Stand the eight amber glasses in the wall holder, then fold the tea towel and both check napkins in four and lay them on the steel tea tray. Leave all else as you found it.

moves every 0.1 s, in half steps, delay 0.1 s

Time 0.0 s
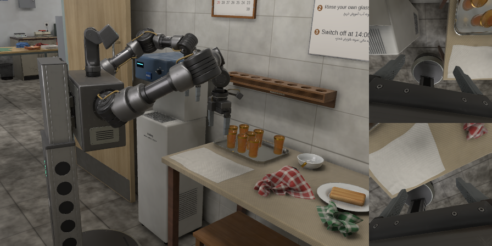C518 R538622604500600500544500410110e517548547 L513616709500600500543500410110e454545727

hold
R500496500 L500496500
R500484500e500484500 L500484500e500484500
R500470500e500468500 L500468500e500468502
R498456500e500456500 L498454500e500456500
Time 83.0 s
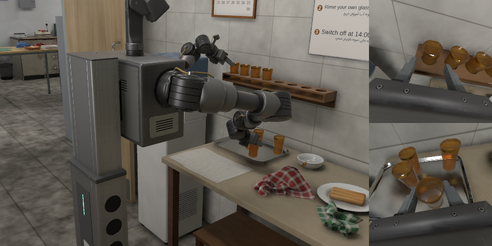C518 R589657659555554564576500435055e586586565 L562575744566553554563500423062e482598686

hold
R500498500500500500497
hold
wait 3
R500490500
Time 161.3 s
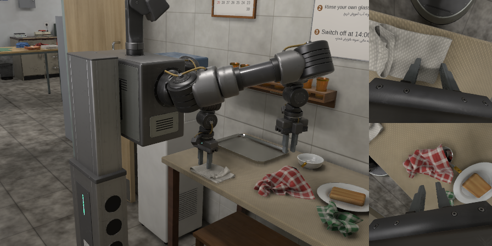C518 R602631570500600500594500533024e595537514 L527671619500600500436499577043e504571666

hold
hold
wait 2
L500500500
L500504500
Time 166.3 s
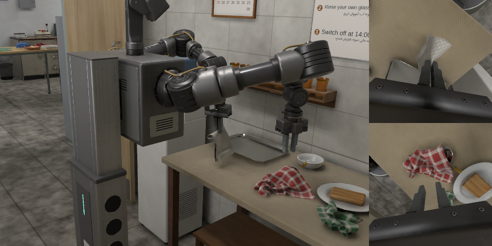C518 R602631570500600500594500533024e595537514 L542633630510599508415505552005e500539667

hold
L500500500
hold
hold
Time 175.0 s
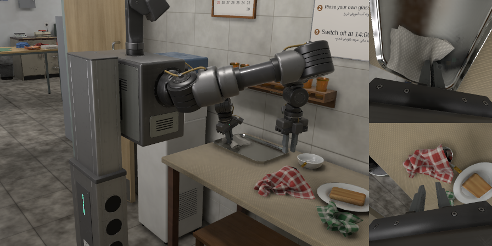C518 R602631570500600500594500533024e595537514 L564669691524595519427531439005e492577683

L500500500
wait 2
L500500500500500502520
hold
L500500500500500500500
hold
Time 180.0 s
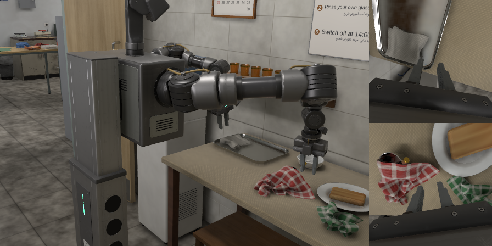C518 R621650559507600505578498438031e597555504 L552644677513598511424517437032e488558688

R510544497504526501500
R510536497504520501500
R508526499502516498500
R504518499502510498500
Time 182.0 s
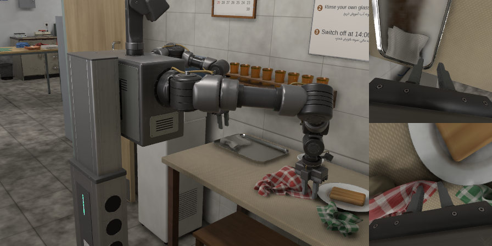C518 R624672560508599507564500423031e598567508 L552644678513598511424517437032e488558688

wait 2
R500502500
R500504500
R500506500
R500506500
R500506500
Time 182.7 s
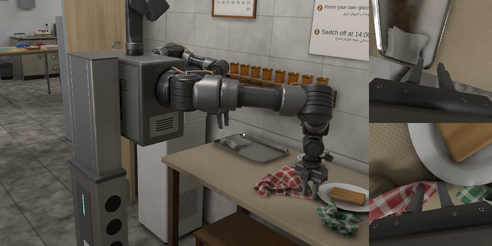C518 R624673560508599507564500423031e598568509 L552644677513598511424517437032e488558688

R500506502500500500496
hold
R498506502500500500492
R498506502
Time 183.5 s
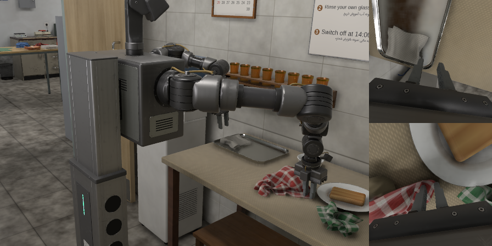C518 R623673561509599507564500423014e599568510 L552644677513598511424517437032e488558688

R498506502500500500496
R496506501
R498506502500500500497
R498506502
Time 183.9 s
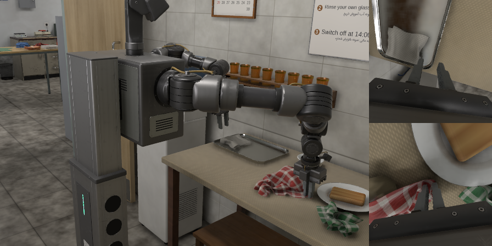C518 R623673561509599507564500423004e599568510 L552644677513598511424517437032e488558688

R498506502500500500495
hold
R498506502
hold
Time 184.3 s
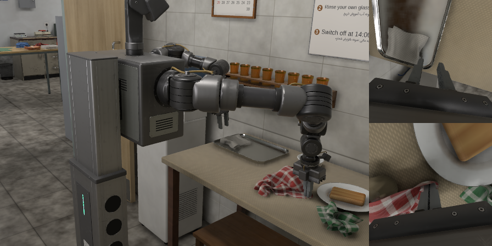C518 R623673562509599507564500423001e599568510 L552643677513598511424517437032e488558688

hold
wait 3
R496496497
R491490493502498502500
R487480490504496503500
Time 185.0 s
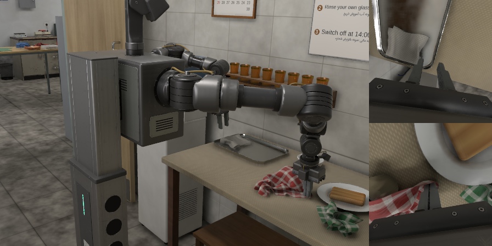C518 R622672561509599507564500423001e599568510 L552644678513598511424517437032e488558688

R483470488506496503500
R482464485508494503500
R482466485506494503500
R482468485506494503500
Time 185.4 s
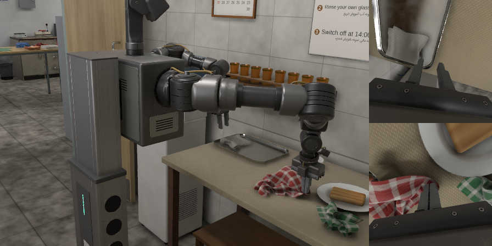C518 R619666559506599511567504426001e597565502 L552644678513598511424517437032e488558688

R483468488506494503500
R485472490
R489480492504498501500
R493490495502498500500
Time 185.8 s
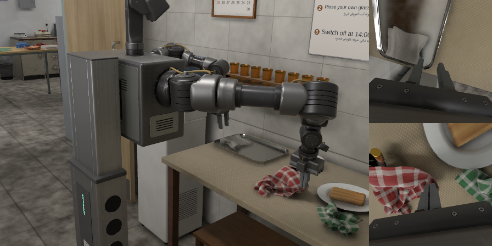C518 R615660556505599515569508428001e595562494 L552644677513598511424517437032e488558688

hold
hold
hold
hold
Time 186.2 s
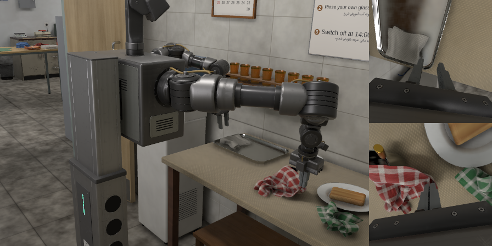C518 R615659556505599516570508429001e595562493 L552644678513598511424517437032e488558688

hold
hold
hold
hold
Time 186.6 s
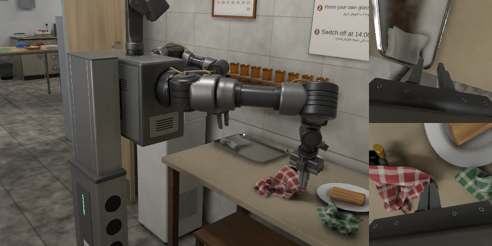C518 R615660556505599515570508429001e595562493 L552644677513598511424517437032e488558688

hold
hold
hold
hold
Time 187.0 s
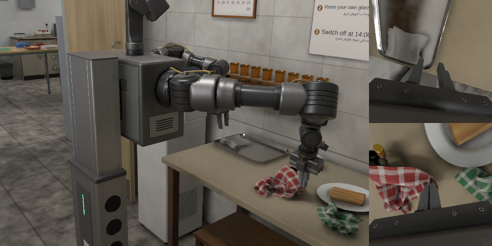C518 R615660556505599515570508429001e595562493 L552644677513598511424517437032e488558688

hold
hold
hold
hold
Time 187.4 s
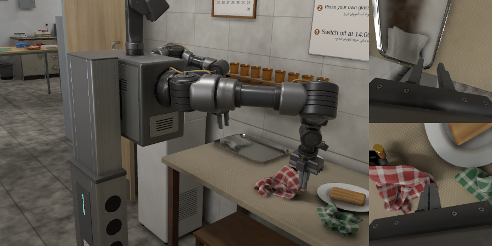C518 R615660556505599515570508429001e595562493 L552644677513598511424517437032e488558688

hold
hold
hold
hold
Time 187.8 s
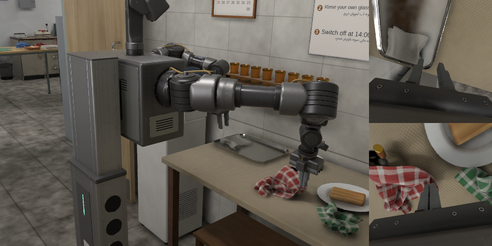C518 R615660556505599515570508429001e595562493 L552644677513598511424517437032e488558688

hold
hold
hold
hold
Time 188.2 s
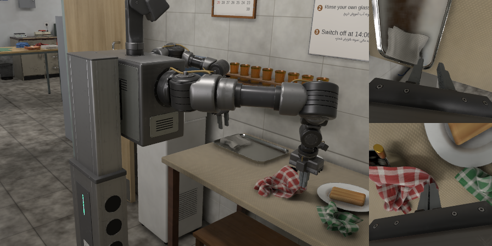C518 R615660556505599516570508429001e595562493 L552644677513598511424517437032e488558688

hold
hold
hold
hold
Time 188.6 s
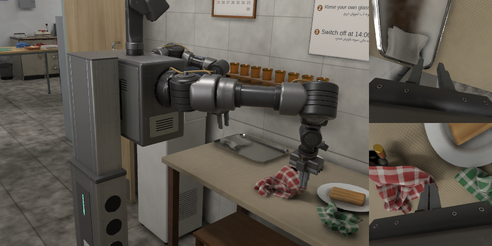C518 R615660556505599515570508429001e595562493 L552644677513598511424517437032e488558688

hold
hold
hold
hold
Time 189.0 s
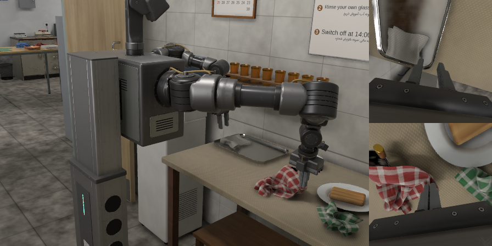C518 R615660556505599516570508429001e595562493 L552644677513598511424517437032e488558688

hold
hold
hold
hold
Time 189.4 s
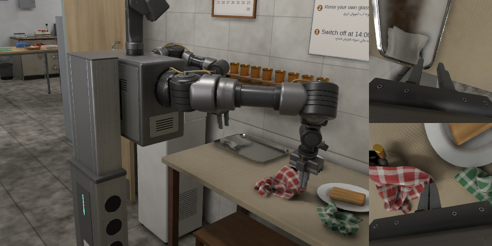C518 R615660556505599515570508429001e595562493 L552644677513598511424517437032e488558688

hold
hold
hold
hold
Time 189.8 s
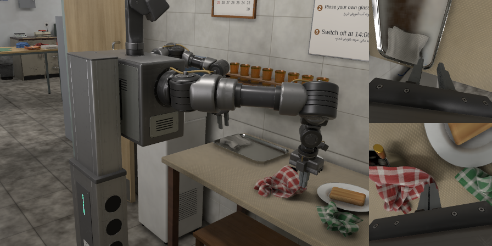C518 R615660556505599515570508429001e595562493 L552644677513598511424517437032e488558688

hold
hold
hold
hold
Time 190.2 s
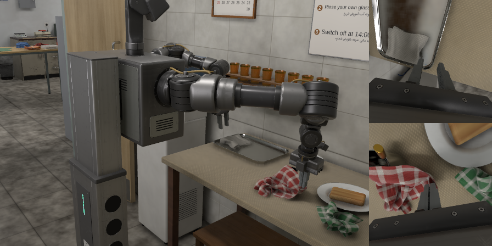C518 R615660556505599516570508429001e595562493 L552644677513598511424517437032e488558688

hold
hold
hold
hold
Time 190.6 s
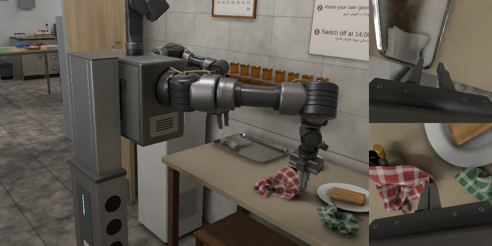C518 R615660556505599515570508429001e595562493 L552644677513598511424517437032e488558688

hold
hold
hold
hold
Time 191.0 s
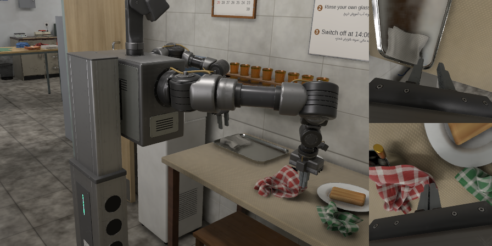C518 R615660556505599515570508429001e595562493 L552644677513598511424517437032e488558688

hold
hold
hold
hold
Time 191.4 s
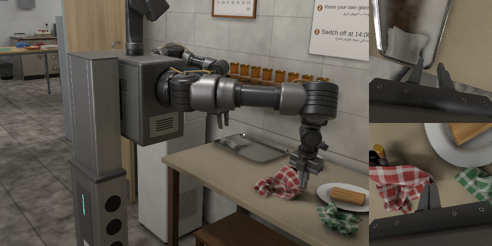C518 R615660556505599516570508429001e595562493 L552644677513598511424517437032e488558688

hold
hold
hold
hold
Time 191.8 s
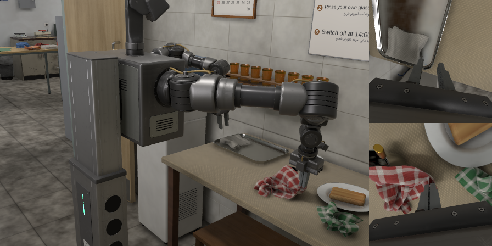C518 R615660556505599516570508429001e595562493 L552644677513598511424517437032e488558688

R496490501502498500500 L498500498
R490480501504494501500 L496498497498500498500
R484466502508490501500 L493496495494500497500
R476454501510486501500e487482464 L491496493492500497500
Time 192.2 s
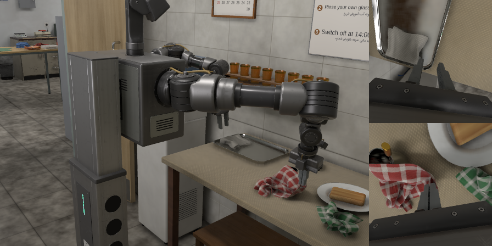C518 R614657556504598518572509431001e595562492 L552643677514598510424518437032e488558688

R471444502512484500500e483480457 L489494490493500495500
R469440504514482500500e481480457 L489494489493502495500
R469438506514482502500 L488492486491502495500
R467438504514482502500 L484494482487500494500
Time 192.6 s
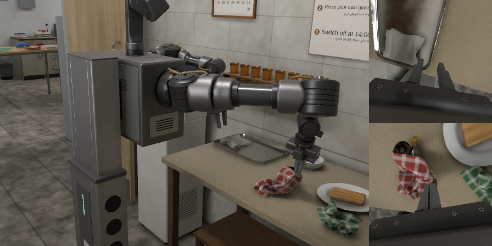C518 R607644557501596528580516443001e590557482 L550642674518598504424516437032e483558693

R467436508514480502500 L482492482485500492500
R466436512516480502500 L480492481485500492500
R468440514514480500500 L481490479483502492500
R472442516514478498500 L479488477483502490500
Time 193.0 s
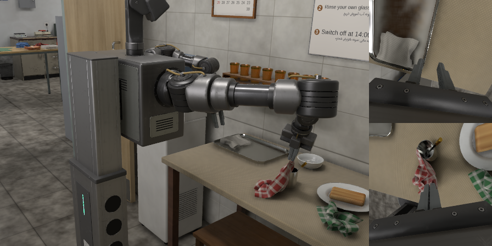C518 R601632558497593537587521455001e587556476 L546641671522597495425514435032e478560698

R473444521514478498500 L479488477481502489500
R475446523515476496500 L479490475481500489500
R475446525515476496500 L481492475481500489500
R474446527515476496500 L481492475481502489504
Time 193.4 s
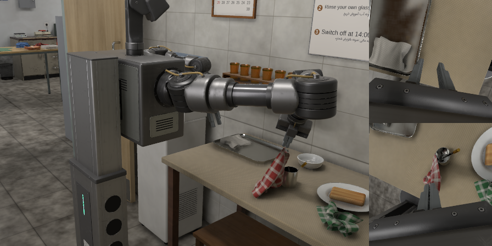C518 R596620563493589545593522472001e585554472 L542638666529594482426511434032e468563704

R474448527515476496500 L483494476481502491500
R476448529515476494500 L485494474481502489500
R476448531515476494500e500484502 L485496474483502490500
R476448531515476496500e501484504 L487496476483502490500
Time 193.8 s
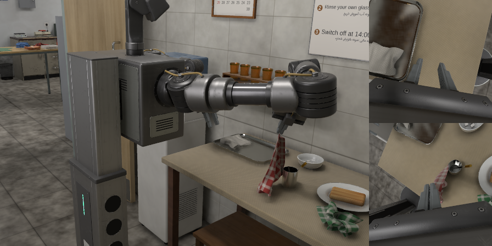C518 R590608569487584553598520493001e584552472 L538637660536588468425507434036e458568709

R474448531515476496500e501484506 L489496476483502490500
R474450531517476494500e499486506 L489498476481502487500
R471456533515476494500 L489498476481502487500
R469460536515476494500 L487500476481504489504
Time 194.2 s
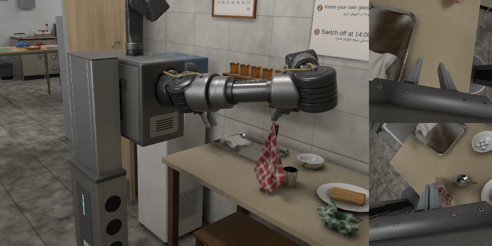C518 R585598576480578559598516512001e585548473 L536636655543580457425505434036e451574711

R464464542513476494500 L489500474483504490500
R461466549513478492500 L491500477483502490500
R458470557513478490500 L491500477483502490500
R454478560511478489500 L491500479485502490500e473522503
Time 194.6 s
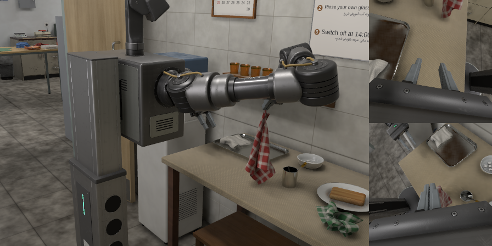C518 R577591586475574563595508529001e587545480 L534636650547571447424502435040e445580712

R451484564510480489500 L492500481487502490500e478520501
R451488566510480489500 L494498483487502490500e478518501
R453488564512480487500 L494500485489500492500
R454488560511482489500 L494500487491500495500
